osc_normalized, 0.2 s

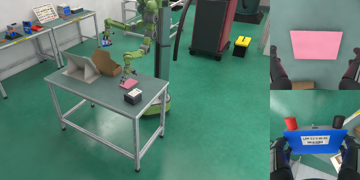R 531 -219 183, 22 0 -98, 0 100 0, 126, tips 19 -78 143, 18 81 142, -18 80 143, -18 -77 144. L 397 491 55, 0 0 -100, 78 62 0, 126, tips 18 101 127, 18 -102 129, -18 -102 129, -18 102 129. Base. Camera 695 2240 1182, -16 -80 -58, -97 22 -3

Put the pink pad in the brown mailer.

[0.000, 0.000, 0.000, 0.000, 0.000, 0.000, -1.00, 0.000, 0.000, 0.000, 0.000, 0.000, 0.000, 0.000, 0.000, 0.000, 0.000, 0.000, 0.000, 0.005, 0.005, -0.081, 0.000, 0.000, 0.000, -1.00, 0.000, 0.000, 0.000, 0.000, 0.000, 0.000, 0.000, 0.000, 0.000, 0.000, 0.000, 0.000, 0.000, 0.000, 0.000]
